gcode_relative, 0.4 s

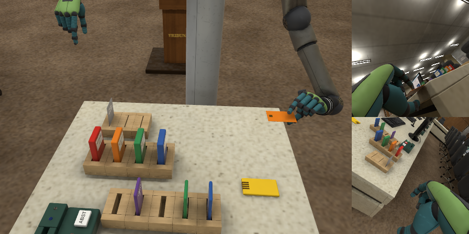R 347 -367 190, 1 4 -100, 99 13 2, 51, tips 15 2 124, 15 92 125, 6 44 74, -10 40 66, -21 39 59. L 405 333 1, 71 -63 -30, -23 20 -95, 21, tips 15 -22 124, 16 -71 126, 6 -44 74, -10 -40 66, -21 -39 60. Camera 1225 152 581, -78 -18 -60, -21 98 -1

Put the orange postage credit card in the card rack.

T1 G91 G1 X0.0 Y0.0 Z0.0 A0.0 B0.0 C0.0 S52.1
T2 G91 G1 X0.0 Y0.0 Z0.0 A0.0 B0.0 C0.0 S10.7
T2 M100 (thumb) -0.2 -7.1 0.0
T2 M100 (index) -0.1 6.2 0.0
